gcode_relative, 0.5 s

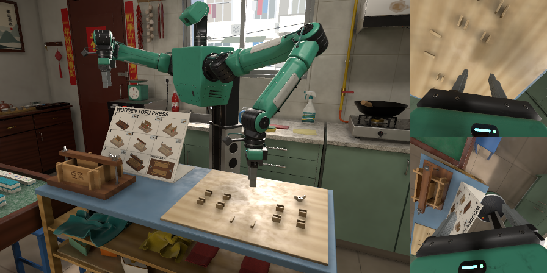R 536 -59 371, 0 -1 -100, -34 -94 0, 110. L 240 652 86, 0 0 -100, -58 -81 0, 50. Base. Camera 825 1280 476, -51 -82 -27, -85 53 0

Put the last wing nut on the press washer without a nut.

T2 G91 G1 X-99.6 Y65.9 Z-19.5 A0.1 B0.4 C8.7 S45.0
